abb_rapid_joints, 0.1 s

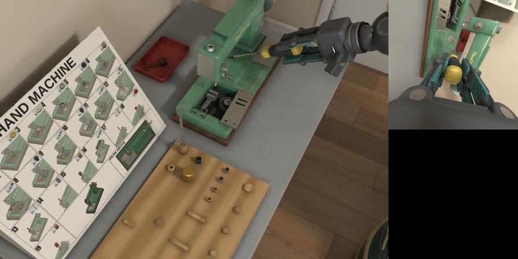R joints 138 23 38 129 52 66 37, 723 -116 178, 79 -20 -58, 57 -12 81, 27. Torso joints 528. Base. Camera 727 605 840, 17 -54 -82, -96 -29 -1
MoveAbsJ [137.7,23.2,38.5,129.4,51.8,65.6,37.1], vmax, fine, tool0;
g_MoveTo 27.3;
Set_torso [528.1];
Set_base [0.0,0.0,0.0];

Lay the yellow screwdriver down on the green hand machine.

MoveAbsJ [130.1,17.9,34.2,130.2,33.6,79.4,51.1], vmax, fine, tool0;
g_MoveTo 0.0;
Set_torso [527.3];
Set_base [-0.1,0.0,0.0];
